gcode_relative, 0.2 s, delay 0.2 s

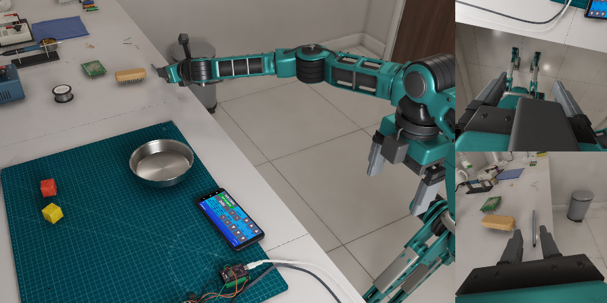R 459 -852 37, 18 -90 -41, -98 -20 1, 35. L 344 -32 198, 0 0 -100, 0 -100 0, 94. Camera 837 321 726, -34 -69 -64, -89 45 -1

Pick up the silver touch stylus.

T1 G91 G1 X0.2 Y-3.2 Z-6.4 A-1.0 B-0.1 C-0.4 S29.9
